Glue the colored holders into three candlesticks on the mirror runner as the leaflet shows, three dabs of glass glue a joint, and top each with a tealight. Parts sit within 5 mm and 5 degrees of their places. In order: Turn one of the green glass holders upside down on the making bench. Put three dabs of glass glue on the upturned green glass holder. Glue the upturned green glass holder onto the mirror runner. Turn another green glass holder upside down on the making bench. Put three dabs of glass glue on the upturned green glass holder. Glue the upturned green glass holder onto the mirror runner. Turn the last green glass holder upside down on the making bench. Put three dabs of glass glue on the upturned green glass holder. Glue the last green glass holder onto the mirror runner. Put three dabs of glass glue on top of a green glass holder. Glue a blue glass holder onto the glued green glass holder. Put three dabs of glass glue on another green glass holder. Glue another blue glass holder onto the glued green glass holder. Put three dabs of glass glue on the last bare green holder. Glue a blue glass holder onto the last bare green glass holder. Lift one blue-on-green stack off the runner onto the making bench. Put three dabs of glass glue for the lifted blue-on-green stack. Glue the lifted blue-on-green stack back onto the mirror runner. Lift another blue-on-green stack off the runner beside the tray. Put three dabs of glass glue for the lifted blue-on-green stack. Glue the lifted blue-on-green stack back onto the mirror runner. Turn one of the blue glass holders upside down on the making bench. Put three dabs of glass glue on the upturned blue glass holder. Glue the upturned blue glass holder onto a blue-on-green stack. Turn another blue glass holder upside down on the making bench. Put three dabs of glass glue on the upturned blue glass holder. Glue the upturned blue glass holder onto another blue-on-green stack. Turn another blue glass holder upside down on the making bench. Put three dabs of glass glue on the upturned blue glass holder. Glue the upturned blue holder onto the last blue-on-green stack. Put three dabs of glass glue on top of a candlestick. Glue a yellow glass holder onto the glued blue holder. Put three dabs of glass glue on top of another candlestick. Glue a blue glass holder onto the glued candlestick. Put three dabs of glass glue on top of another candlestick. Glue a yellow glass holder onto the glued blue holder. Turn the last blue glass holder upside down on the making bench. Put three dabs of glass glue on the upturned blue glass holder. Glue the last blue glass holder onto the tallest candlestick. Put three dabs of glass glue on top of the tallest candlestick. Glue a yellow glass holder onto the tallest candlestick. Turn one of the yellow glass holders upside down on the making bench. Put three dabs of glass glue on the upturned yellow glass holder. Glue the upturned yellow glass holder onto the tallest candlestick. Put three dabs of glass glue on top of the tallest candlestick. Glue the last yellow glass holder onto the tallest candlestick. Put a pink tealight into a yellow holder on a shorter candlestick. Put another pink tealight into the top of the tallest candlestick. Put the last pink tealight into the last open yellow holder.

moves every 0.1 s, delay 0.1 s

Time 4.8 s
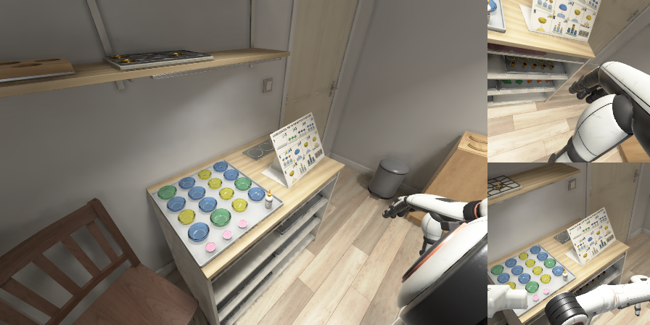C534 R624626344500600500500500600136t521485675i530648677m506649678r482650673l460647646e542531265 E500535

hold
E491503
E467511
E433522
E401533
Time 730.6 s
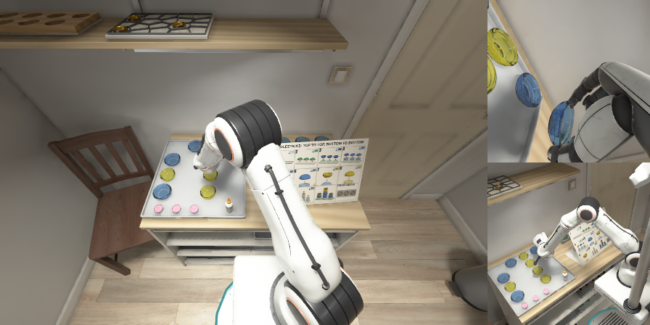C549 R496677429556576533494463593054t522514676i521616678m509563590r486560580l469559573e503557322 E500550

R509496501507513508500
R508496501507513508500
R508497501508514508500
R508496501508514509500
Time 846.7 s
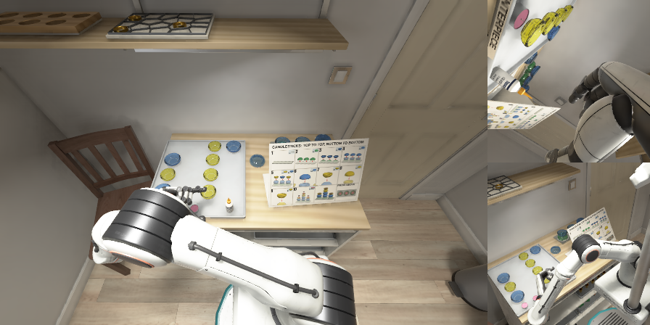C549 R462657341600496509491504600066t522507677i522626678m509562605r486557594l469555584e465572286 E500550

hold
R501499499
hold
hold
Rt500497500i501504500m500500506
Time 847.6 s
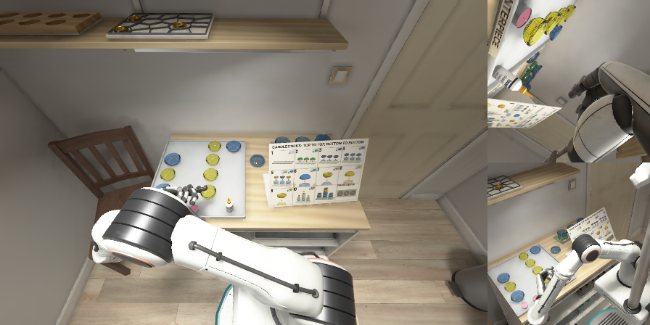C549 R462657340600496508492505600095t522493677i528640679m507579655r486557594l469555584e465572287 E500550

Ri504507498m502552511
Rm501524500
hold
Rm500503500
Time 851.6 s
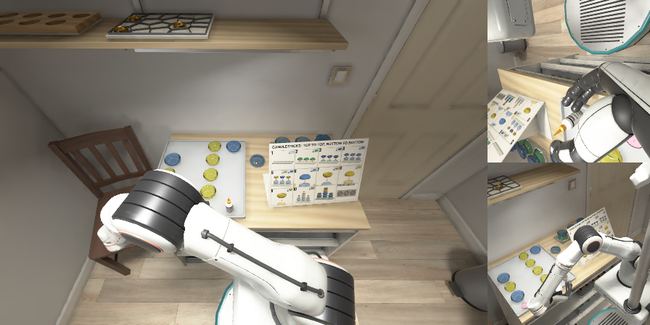C549 R469671337574501567534585461066t521523677i533610678m509610678r486557594l470555584e471565290 E500550

R505508500485492496500
R507508500485491495500
R508508500487490495500
R508507500488490494500
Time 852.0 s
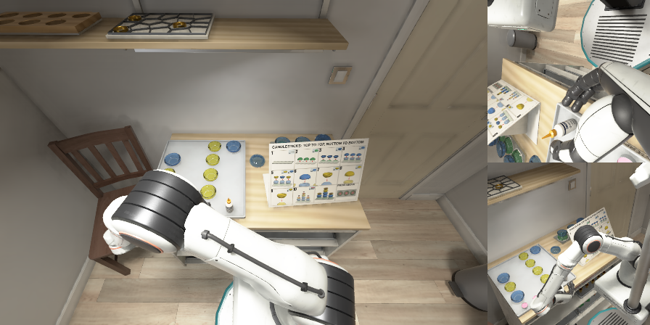C549 R471676337565512575547572449066t521523677i533610678m509610678r486557594l470555584e471565290 E500550

R508506500488490494500
R509506500488489493500
R510506501489489493500
R510505501489489492500
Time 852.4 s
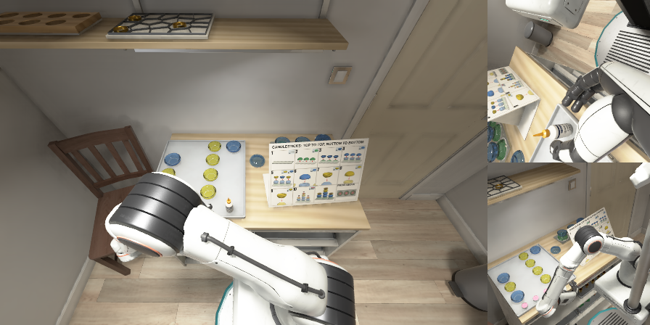C549 R473679338553520582562557446066t521523677i533610678m509610678r486557594l470555584e470565288 E500550

R509504502490489491500
R510503502491488491500
R511502502492488490500
R511501501493488490500
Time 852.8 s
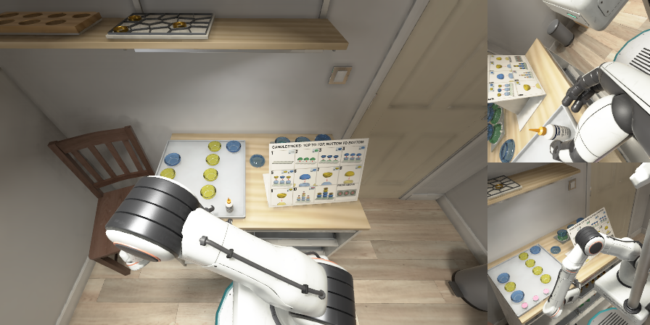C549 R477682339541527587578539451066t521523677i533610678m509610678r486557594l470555584e470565287 E500550

R511501501493488490500
R510501501493488489500
R509501502494488488500
R508500502494488489500
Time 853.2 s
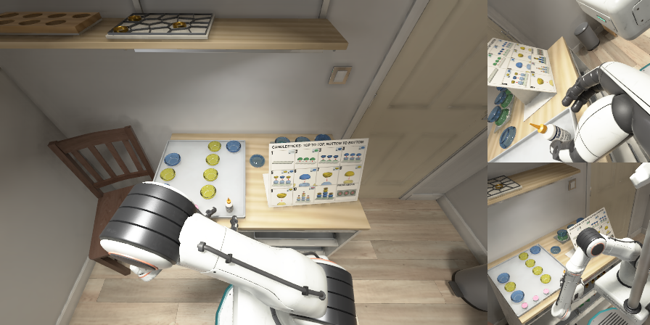C549 R480683340529531591591520464066t521523677i533610678m509610678r486557594l470555584e469565284 E500550

R508499502494489489500
R508499501495490490500
R506500501497492492500
R504500501498495495500
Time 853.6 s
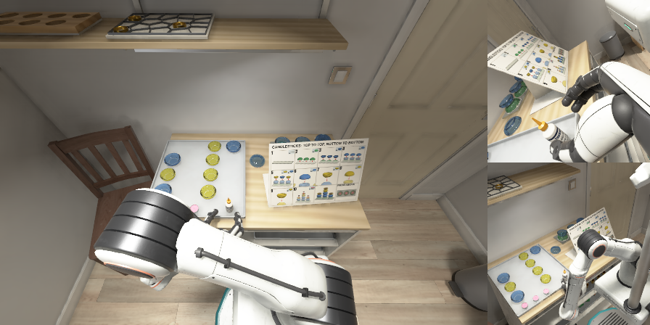C549 R483683341519535592598503479066t521523677i533610678m509610678r486557594l470555584e468565282 E500550

R503500501499497497500
hold
hold
hold
hold
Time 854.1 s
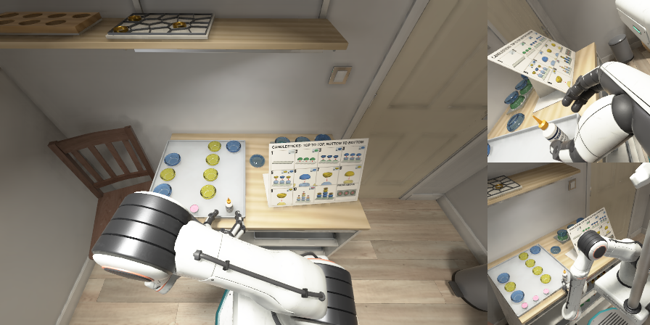C549 R483683341516535592599499483066t521523677i533610678m509610678r486557594l470555584e468566281 E500550

hold
R501500501
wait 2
R501500500
hold
R501500501
R501501502
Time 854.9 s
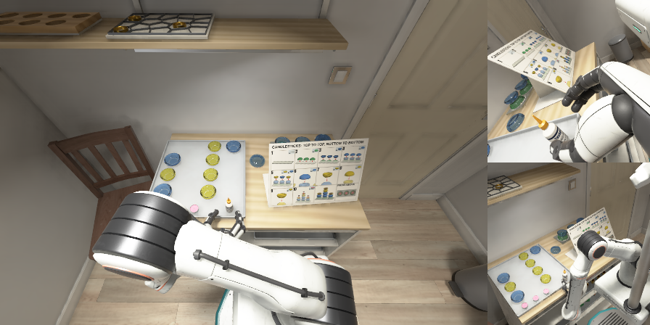C549 R483683341516535592599499483066t521523677i533610678m509610678r486557594l470555584e468566281 E500550

R502504505
R502506509
R503507511500500501500
R503508512
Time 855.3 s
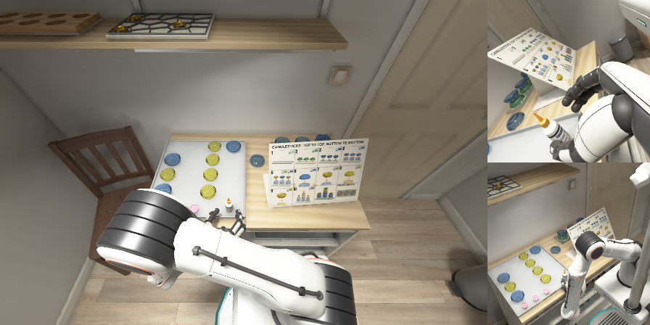C549 R484685344516535592599499483066t521523677i533610678m509610678r486557594l470555584e467568283 E500550

R503509513
R502508512
R502506511499500500500
R503505510
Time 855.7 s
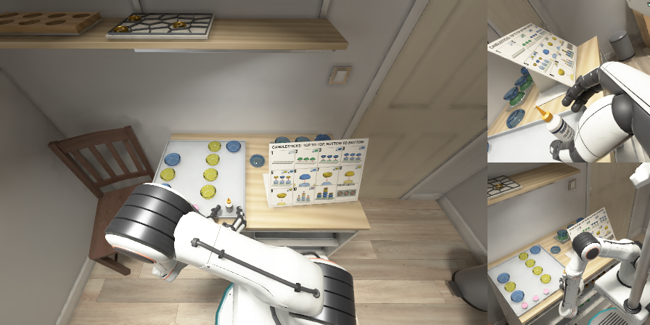C549 R484689350516535592598500483066t521523677i533610678m509610678r486557594l470555584e466571288 E500550

R503504509
R503503508500500501500
R502503507
R502502505
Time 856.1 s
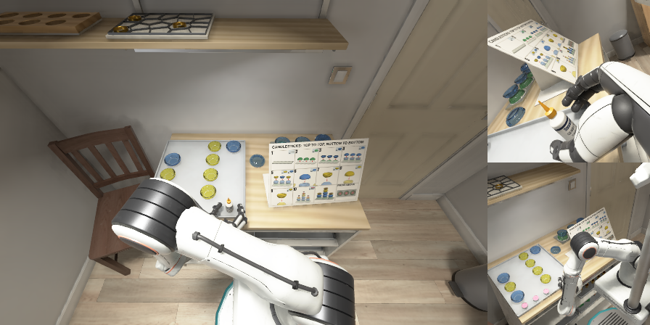C549 R485691354516536592598500482066t521523677i533610678m509610678r486557594l470555584e466572291 E500550

R501501502
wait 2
Rt500502500i500498500m500498500
Rt500505500i500494500m500495500
hold
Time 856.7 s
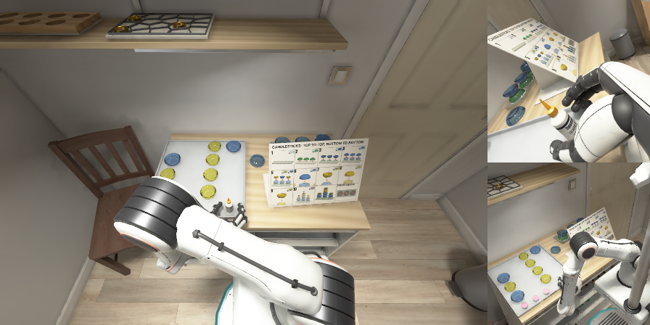C549 R485692355516536592598500482065t521523677i533610678m509610678r486557594l470555584e466573292 E500550

Rt500505500i500494500m500495500
Rt500504500i500494500m500495500
Rt500504500i500494500m500495500
Rt500504500i500494500m500495500
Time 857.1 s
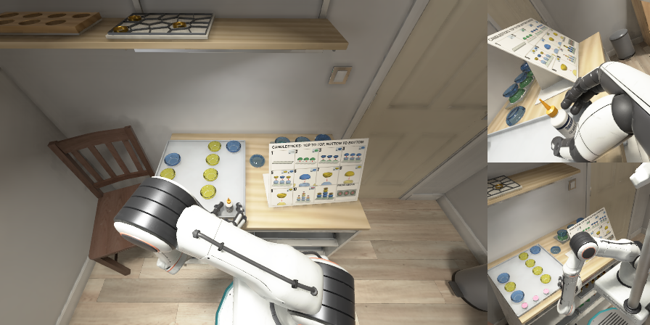C549 R485692355516536592598500483052t521529677i533602678m509603678r486557594l470555584e466573292 E500550

Rt500504500i500494500m500495500
Rt500505500i500494500m500495500
Rt500505500i500494500m500495500
Rt500505500i500494500m500495500
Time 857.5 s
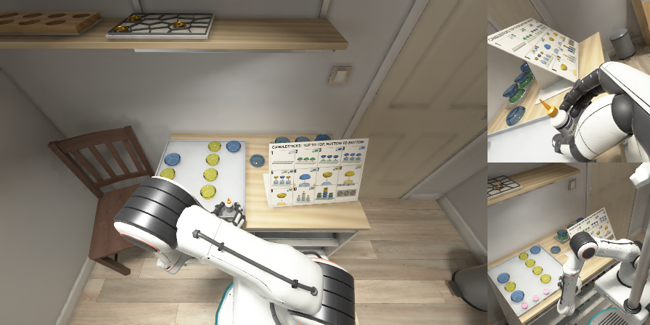C549 R485692355516536592598500483039t522534677i533594678m509596678r486557594l470555584e466573292 E500550

Rt500505500i500494500m500495500
Rt500505500i500494500m500495500
Rt499500500i500498499m500495500
Ri500499499m500499500
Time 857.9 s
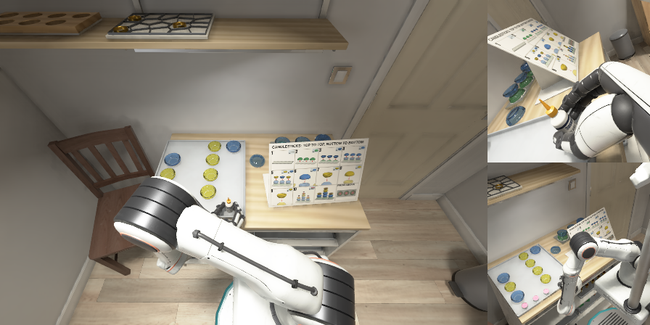C549 R485692355516536592598500483029t522538677i534588679m509590678r486557594l470555584e466573292 E500550

Rt500507498i500495498m500499499r499500499l500500499
Rt500510498i500495499r500500496l500501497
Rr500500496l501500496
Rt501507499m500498499r500500496l501501496
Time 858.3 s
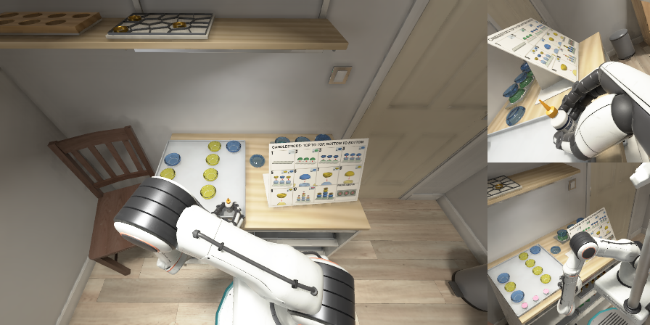C549 R485692355516536592598500483028t521539677i534587678m509589678r486557592l470556583e466573292 E500550

Ri499495499r500500496l501501496
Rr500500496
Rr500501496l500501497
hold
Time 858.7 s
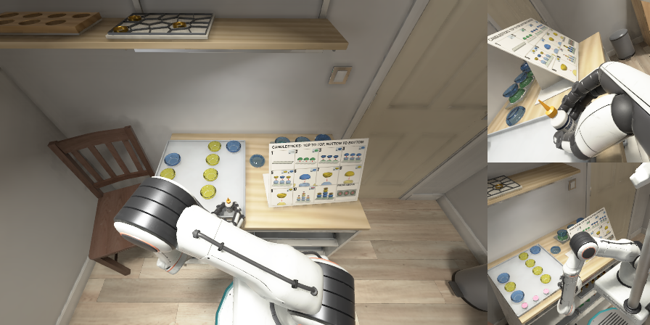C549 R485692355516536592598500482028t521539677i534587679m509589678r486557587l470557578e466573292 E500550

hold
R501497500r499502499
R501493500
R501486499
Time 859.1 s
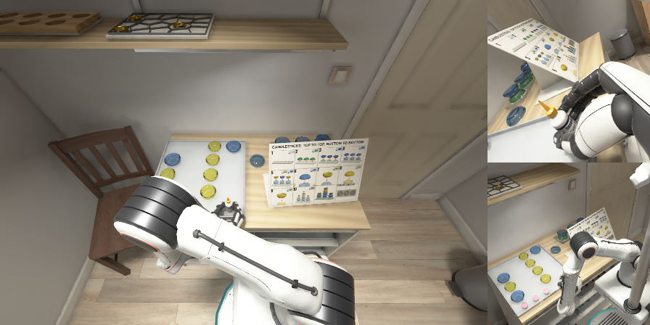C549 R485691355516536592598500483028t521539677i534587679m509589678r486559584l470558576e466573292 E500550

R500479498
R500475501501501500500
R499474506503501500500
R498477516505501501500
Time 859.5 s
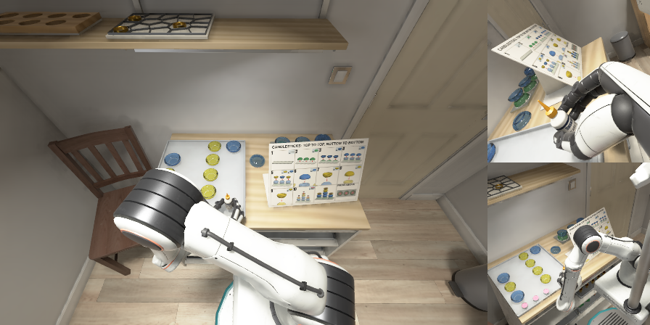C549 R485682355517536592598500482028t521539677i534587679m509589678r486559584l470558576e470566291 E500550

R496480526508502503500
R495485534511504506500
R495489537513505508500t502507499r500500499
R498492536513505510500
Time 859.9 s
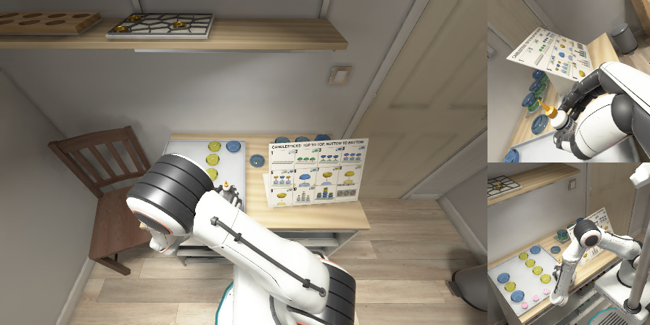C549 R483674367519526595597509478028t521539677i534587679m509589678r486559584l470558576e474563295 E500550

R502493531513505511500
R506494527512505512500
R507495524511505513500
R507496523510505514500
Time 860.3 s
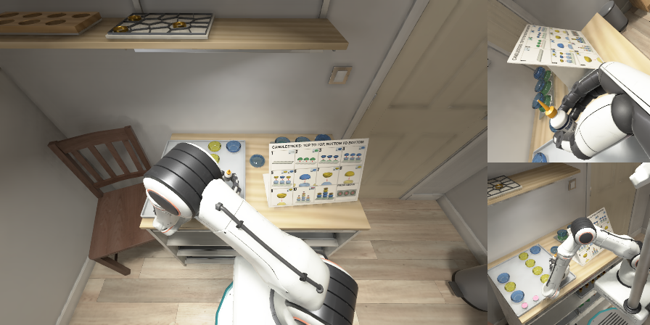C549 R484670381524512596592529474028t522539677i534587679m509589678r486559584l470558576e477565303 E500550

R507496521510505514500
R507496519510505514500
R508496517509505513500
R510496516508505513500
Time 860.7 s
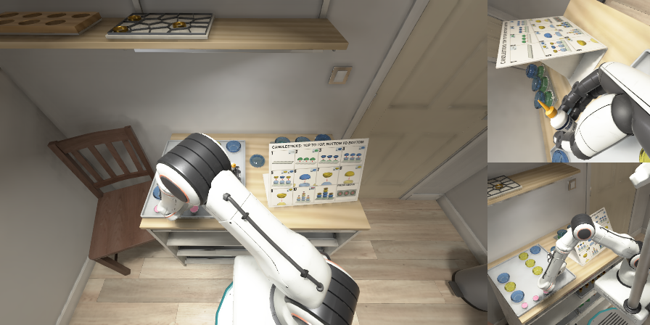C549 R487668390530502595581552473028t522539677i534587679m509589678r486559584l470558576e480564309 E500550

R510497515508505514500
R510497514509505514500
R510496514509506514500
R510496513508506514500
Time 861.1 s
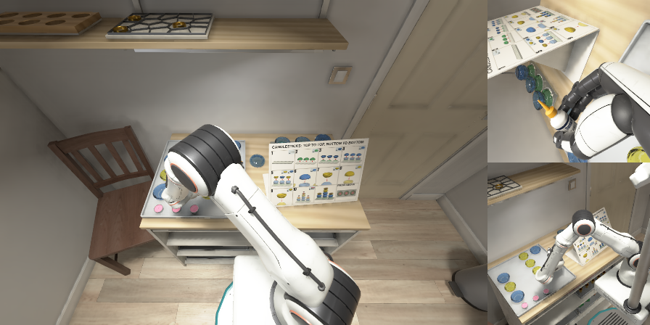C549 R492667397539496592566571475028t522539677i534587679m509589678r486559584l470558576e485562312 E500550

R510496513508506513500
R510497512508506513500
R510497512508506514500
R510497511508506514500
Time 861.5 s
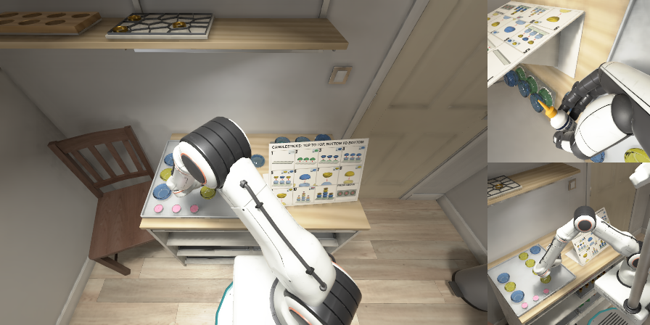C549 R496666403549493587548586480028t522539677i534587679m509589678r486559584l470558576e489560314 E500550

R510498510507506513500
R510498510508506514500
R510497511508506514500
R510496510508507514500
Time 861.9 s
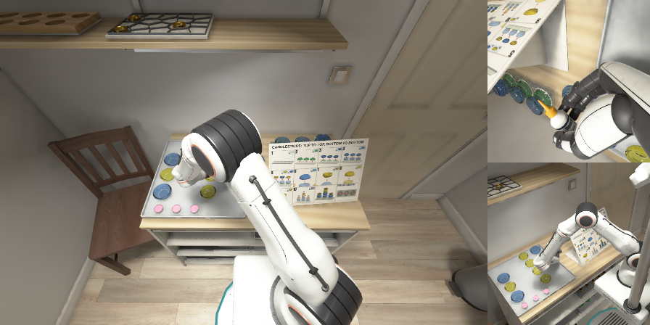C549 R501665407559493581527596488028t522539677i534587679m509589678r486559584l470558576e494558316 E500550

R509497510508507513500
R509498510507507513500
R509498510507507514500
R509497508508507514500
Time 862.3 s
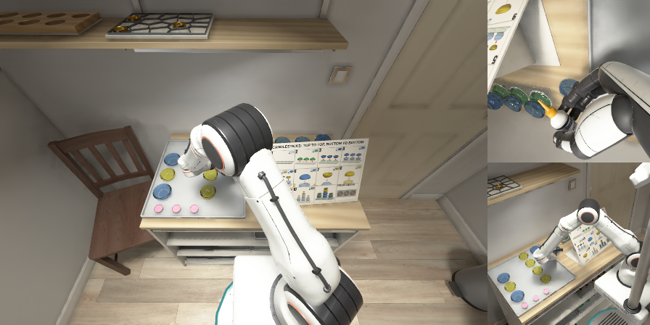C549 R505664412569497573506600498028t522539677i534587679m509589678r486559584l470558576e498555317 E500550

R508498508508507513500
R508498509507508513500
R509498509507508513500
R508497508507506512500
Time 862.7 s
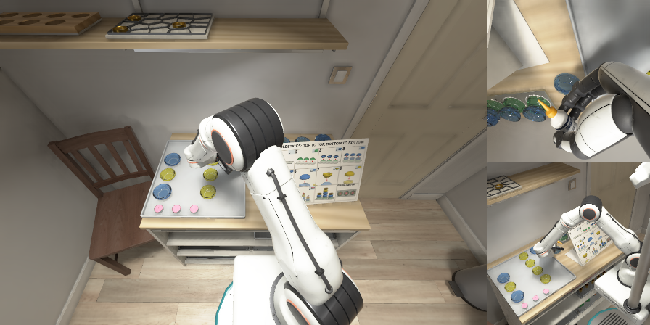C549 R509664416577504563487599510028t522539677i534587679m509589678r486559584l470558576e502553318 E500550

R507498506506505511500
R505497504505504508500
R504497503503502505500
hold
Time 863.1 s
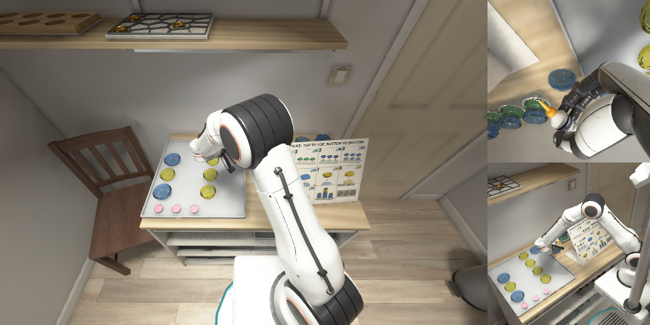C549 R511664418581510558474595520028t522539677i534587679m509589678r486559584l470558576e506551318 E500550

R502499499
hold
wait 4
R501498498
hold
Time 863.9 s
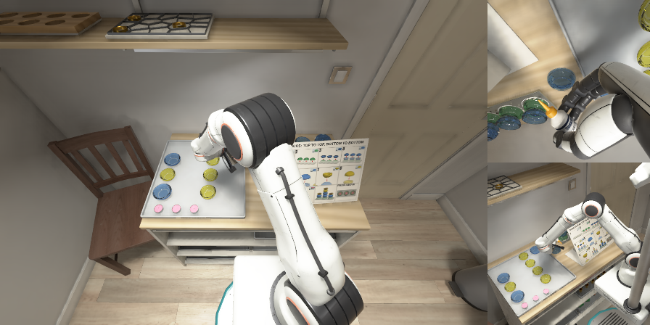C549 R512664418581510558473594520028t522539677i534587679m509589678r486559584l470558576e507551318 E500550

hold
hold
R501499500501501502500
R502499502502503504500
R504498505504505506500
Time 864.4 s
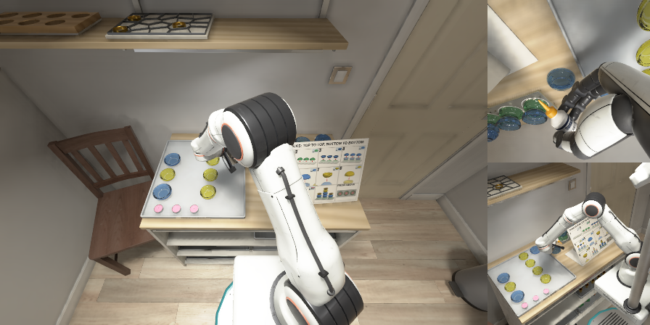C549 R512664418581511557472594522028t522539677i534587679m509589678r486559584l470558576e507550318 E500550

R506498507505506509500
R507497508506507512500
R508496509507508513500
R508496509507509514500
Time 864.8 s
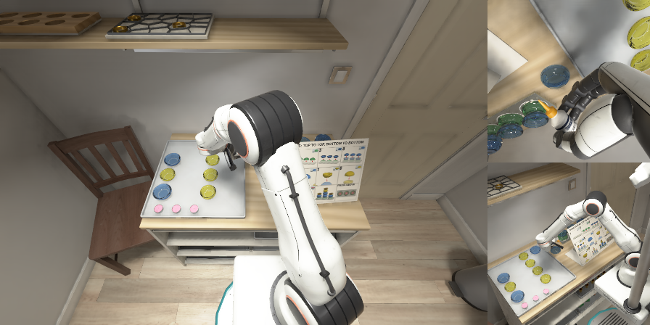C549 R514664421585519550462587532028t522539677i534587679m509589678r486559584l470558576e509550318 E500550

R508496509507509514500
R508495509508509513500
R509495510508509513500
R509495511507508513500
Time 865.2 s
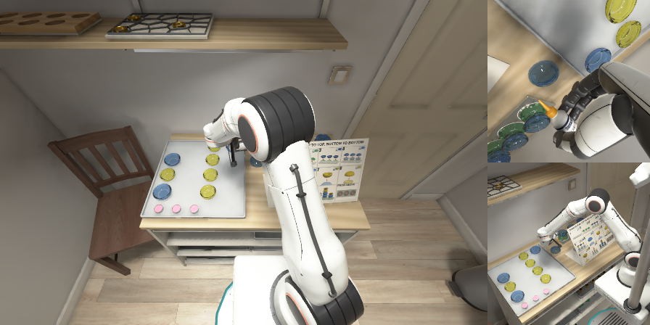C549 R517663425586531540451573548028t522539677i534587679m509589678r486559584l470558576e513548318 E500550

R509494511507508513500
R510494511507509513500
R510493511507509514500
R510493511507509513500
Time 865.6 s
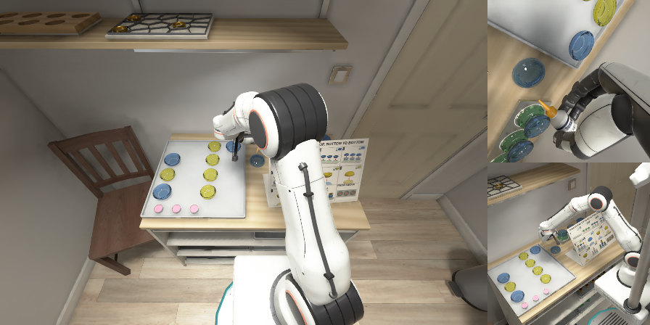C549 R521662430584545532446557562028t522539677i534587679m509589678r486559584l470558576e518546318 E500550

R511493511508509513500
R513493511508509513500
R515491512508510513500
R517491513507510512500
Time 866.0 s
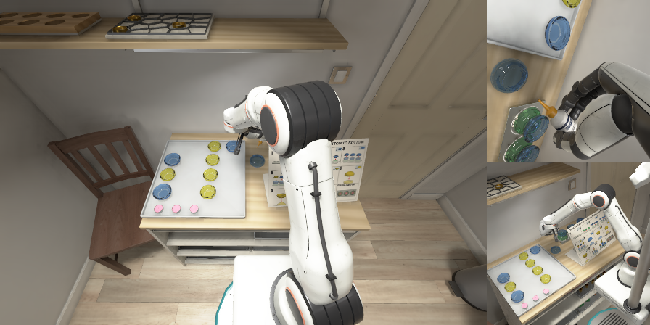C549 R526660435578558526446538575028t522539677i534587679m509589678r486559584l470558576e522545318 E500550

R520491514507510511500
R524491515508511510500t501508498m500499500
R529491515508512509500
R537492516507512507500
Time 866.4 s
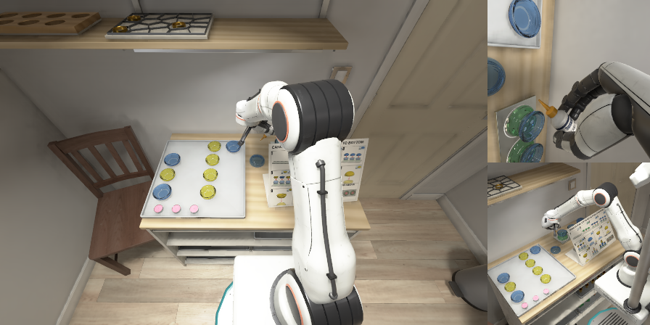C549 R534657442571568520455521587028t522539677i534587679m509590678r486559584l470558576e526545319 E500550

R544494516507511504500
R549497514505510499500
R551500511503509495500
R552502509501508491500
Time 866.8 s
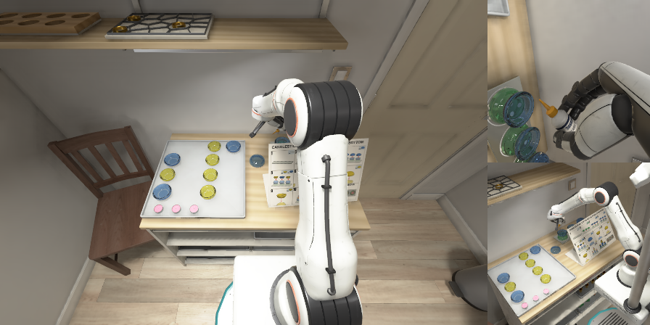C549 R554655448571569513470513595028t522539677i534587679m509590678r486559584l470558576e532547322 E500550

R552504505499506487500
R551505503497505484500
R549504502496504483500
R544504500495503483500
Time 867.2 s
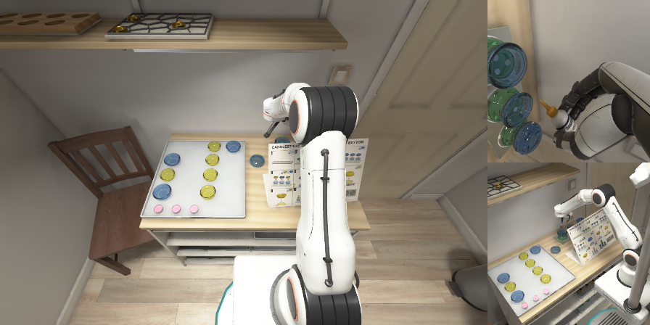C549 R577657450583555504483519597028t522539677i534587679m509590678r486559584l470558576e536553330 E500550

R541504497494503483500
R535505496494503484500
R529506497494502486500
R519510498496501490500
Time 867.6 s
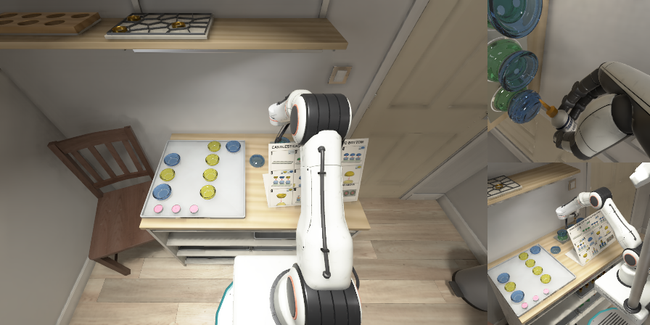C549 R594658449593535495493531595028t522539677i534587679m509590678r486559584l470558576e539560336 E500550

R511513498498500494500
R503515498
R500517498
R499517498
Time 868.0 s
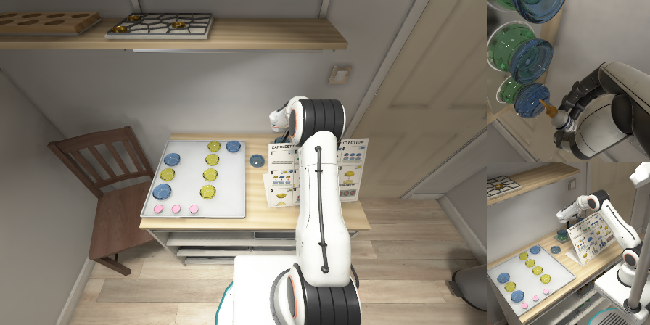C549 R598664449596528494496534594028t522539677i534587679m509590678r486559584l470558576e540566341 E500550

R499516498
R499512498
R498509497
R498503497
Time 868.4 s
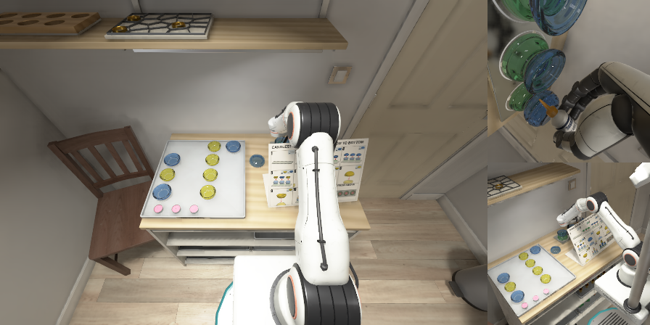C549 R598670448596528494496534594028t522539677i534587679m509590678r486559584l470558576e540570343 E500550

R499501498
R500499499500500500500
R500499499
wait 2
Rt502508498i498493498m500497499
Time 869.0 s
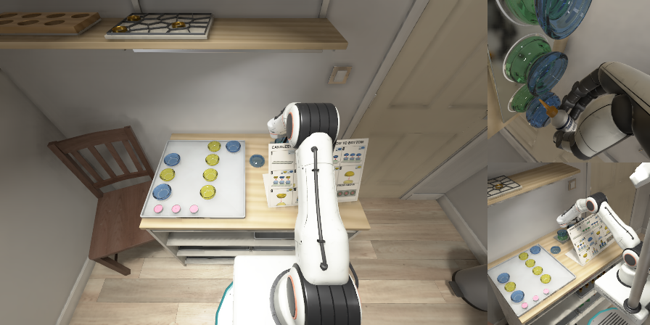C549 R597671448596528494496534594028t522539677i534587679m509590678r486559584l470558576e539570343 E500550

Rt502512497i498491497m500495498r500501499l500501499
Rt503514497m500494498r500501498l500501498
Rm500495498r500501497l500501498
Rt502515497r499501497l500501498
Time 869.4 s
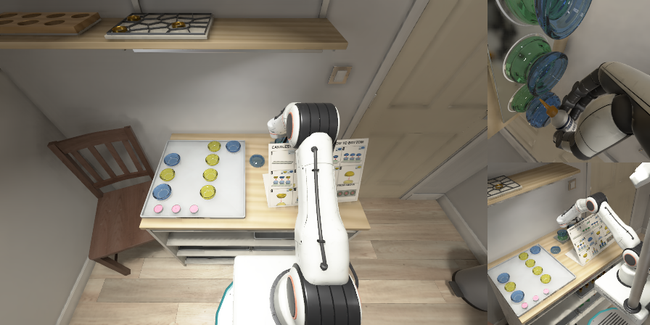C549 R597671448596528494496534594027t523539677i534587678m509589678r486560582l469559574e539570343 E500550

hold
hold
R499501498
R497503498
R497503498
